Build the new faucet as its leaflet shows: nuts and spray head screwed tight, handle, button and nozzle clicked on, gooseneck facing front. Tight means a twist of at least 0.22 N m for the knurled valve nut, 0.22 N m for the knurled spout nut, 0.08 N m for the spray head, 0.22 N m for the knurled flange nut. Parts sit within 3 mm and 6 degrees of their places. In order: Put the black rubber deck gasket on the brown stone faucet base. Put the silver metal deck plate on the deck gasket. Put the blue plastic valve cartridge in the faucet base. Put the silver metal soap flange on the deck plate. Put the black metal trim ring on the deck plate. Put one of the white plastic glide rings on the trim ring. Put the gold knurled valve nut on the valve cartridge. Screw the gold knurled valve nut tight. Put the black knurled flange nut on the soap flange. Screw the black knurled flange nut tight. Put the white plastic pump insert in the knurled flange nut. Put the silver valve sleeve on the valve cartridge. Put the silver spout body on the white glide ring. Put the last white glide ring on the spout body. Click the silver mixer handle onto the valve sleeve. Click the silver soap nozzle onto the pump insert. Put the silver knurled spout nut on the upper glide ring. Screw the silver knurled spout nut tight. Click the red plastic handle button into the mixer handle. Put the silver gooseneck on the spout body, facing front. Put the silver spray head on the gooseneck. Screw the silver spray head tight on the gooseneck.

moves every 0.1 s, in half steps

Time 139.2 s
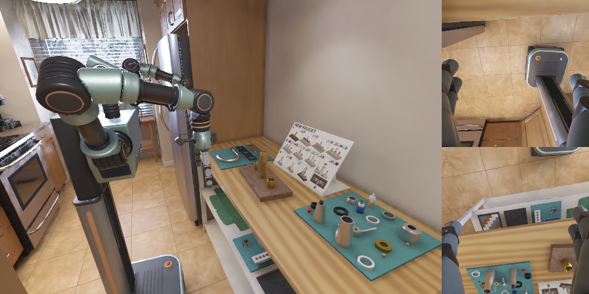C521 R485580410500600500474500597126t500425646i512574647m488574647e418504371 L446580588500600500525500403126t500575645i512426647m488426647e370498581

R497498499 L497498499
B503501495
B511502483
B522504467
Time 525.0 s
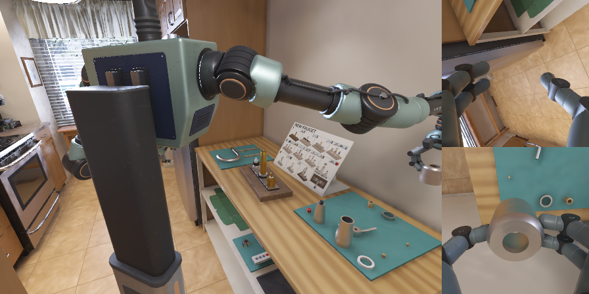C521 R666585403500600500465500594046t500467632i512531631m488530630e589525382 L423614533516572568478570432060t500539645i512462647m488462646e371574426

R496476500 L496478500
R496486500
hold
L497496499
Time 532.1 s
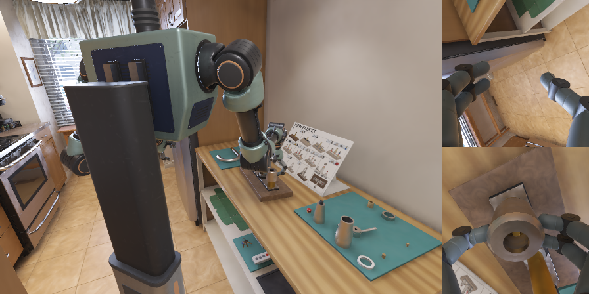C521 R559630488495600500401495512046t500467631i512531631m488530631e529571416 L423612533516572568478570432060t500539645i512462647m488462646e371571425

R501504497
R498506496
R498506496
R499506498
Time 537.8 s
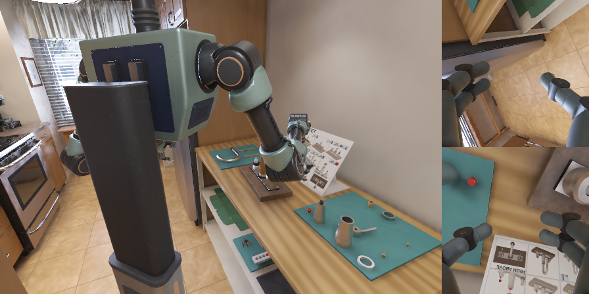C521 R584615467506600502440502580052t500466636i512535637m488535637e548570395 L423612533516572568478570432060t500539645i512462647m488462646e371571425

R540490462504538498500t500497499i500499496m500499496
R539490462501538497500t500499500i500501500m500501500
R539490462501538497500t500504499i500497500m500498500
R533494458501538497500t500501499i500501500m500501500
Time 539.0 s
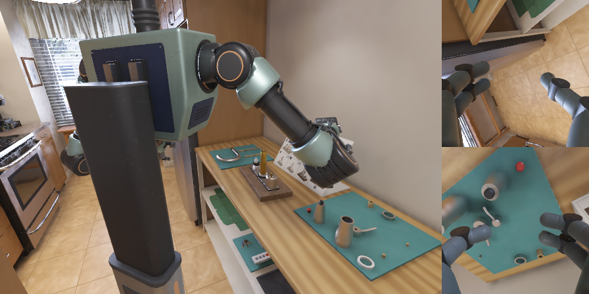C521 R604614439511599495517503598052t500465632i512534634m488534634e567555368 L423612533516572568478570432060t500539645i512462647m488462646e371571425

R523498451499538498500
R524498449499538498500
R524500449498538496500
R523502445498538496500
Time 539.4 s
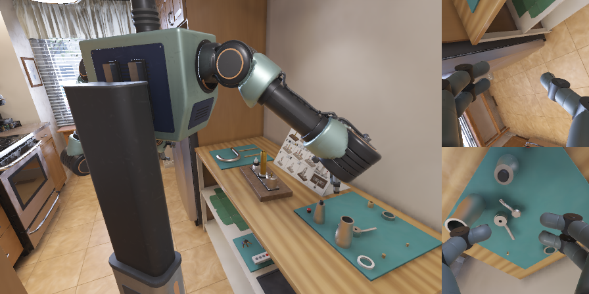C521 R609614429511599491544503590052t500465632i512534634m488534633e572546361 L423612533516572568478570432060t500539645i512462647m488462646e371571426

R516504446499538498500
R503512440501538497500
R492520434500538496500
R485522433500536496500
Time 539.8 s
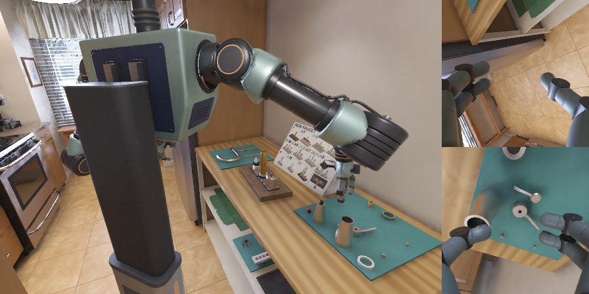C521 R611617416511599488567502574052t500465632i512534634m488534633e576534353 L423612533516572568478570432060t500539645i512462647m488462646e372571426

R484524435501534497500
R484528440499528498500
R485528448500520500500
R485524459500512500500
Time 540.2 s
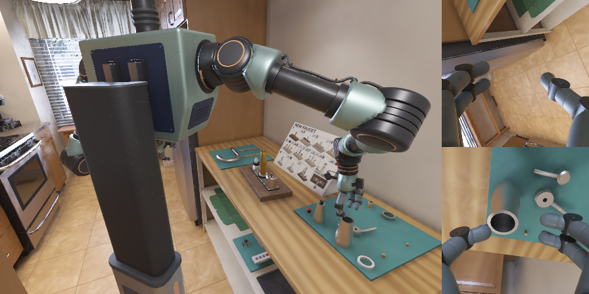C521 R608623404510598486581501559052t500465632i512534634m488534633e579523349 L423612533516572568478570432060t500539645i512462647m488462646e372571426

R488518470
R491510484
hold
hold
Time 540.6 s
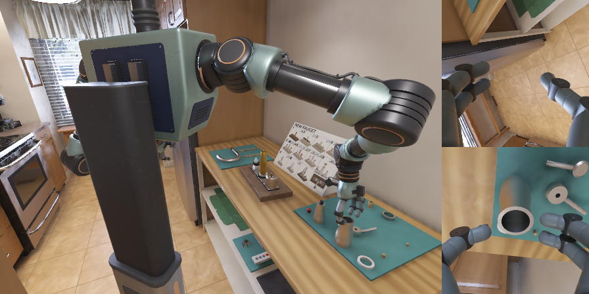C521 R606626400510598485582501558052t500465632i512534634m488534633e579521348 L423611533516572568478570432060t500539645i512462647m488462646e372571426

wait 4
R496498500
hold
hold
hold
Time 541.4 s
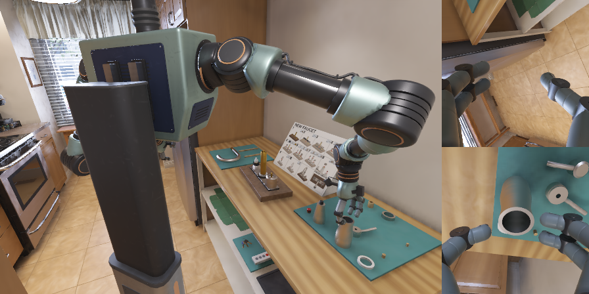C521 R606626400509598485582501558052t500465632i512534634m488534633e579521348 L423612533516572568478570432060t500539645i512462647m488462646e372571426

R498502501
R498506501502498499500
R496512502
R496514500
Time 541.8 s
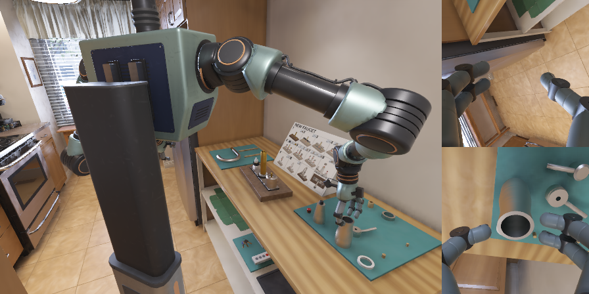C521 R606627401510599486581500558052t500465632i512534634m488534633e577524347 L423612533516572568478570432060t500539645i512462647m488462646e372571426

R497518499
R499516498
R497516499
R498514501
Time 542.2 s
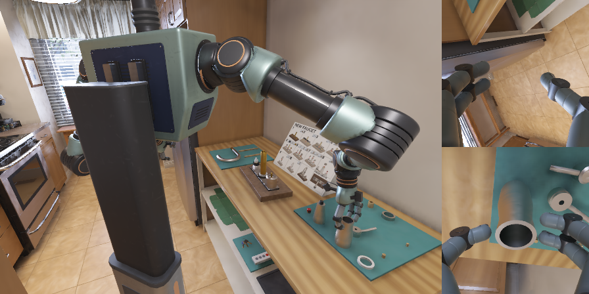C521 R606632401510599486581500558052t500465632i512534634m488534633e573532346 L423611533516572568478570432060t500539645i512462647m488462646e372571426

R497512499
R497506499
hold
hold
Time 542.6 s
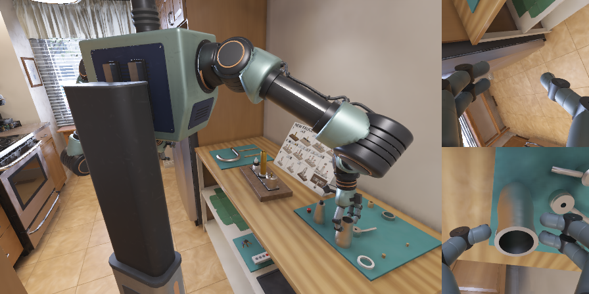C521 R606633401510599486581500558052t500465632i512534634m488534633e571535346 L423612533516572568478570432060t500539645i512462647m488462646e372571426

hold
Rt500506497i500495497m500495497
hold
hold
Ri500497499m500496499
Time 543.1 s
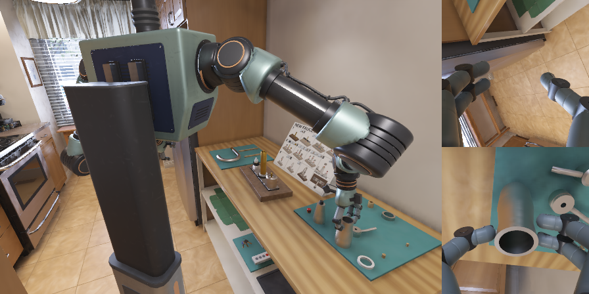C521 R606633401510599486581500558042t500470630i512530631m488529631e571535346 L423612533516572568478570432060t500539645i512462647m488462646e372571426

Ri500495500m500495500
Rt500506500i500495500m500495500
Ri500495500m500495500
Ri500495500m500500499
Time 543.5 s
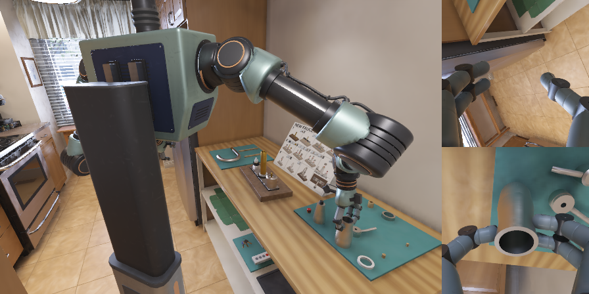C521 R606633401510599486581500558035t500474630i512525631m488526631e571535346 L423612533516572568478570432060t500539645i512462647m488462646e372571426

Rt500498500i500499500m500499500
Rt500502498i500497498m500496498
Rt500506497i500494497m500493498
Ri500495498
Ri500494498m500494498
Rm500494498
hold
Rt500507497
hold
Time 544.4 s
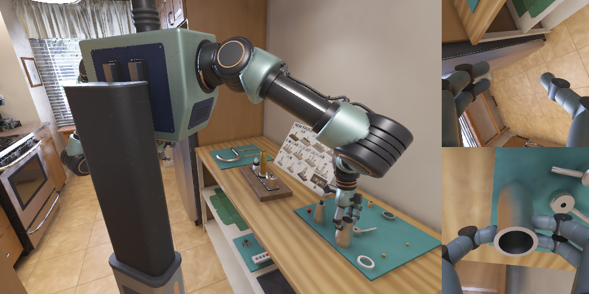C521 R606633401510599486581500558033t500474629i512524630m488524630e571535346 L423612533516572568478570432060t500539645i512462647m488462646e372571426

R497494499
R497490499
R499484498m500493498
R499478498t500508497i500493498
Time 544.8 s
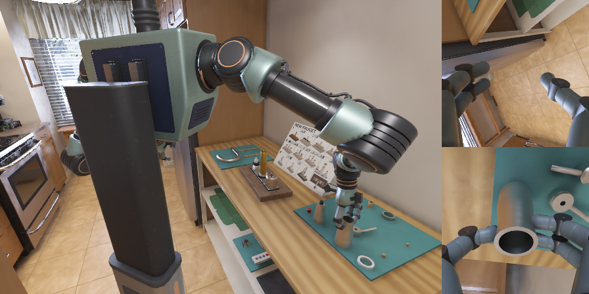C521 R606632400510599486581500558033t500474629i512524630m488524630e572533346 L423612533516572568478570432060t500539645i512462647m488462646e372571426

R498476501t500509496i500492497m500492497
R498474501m500491497
R498474501
R496476500
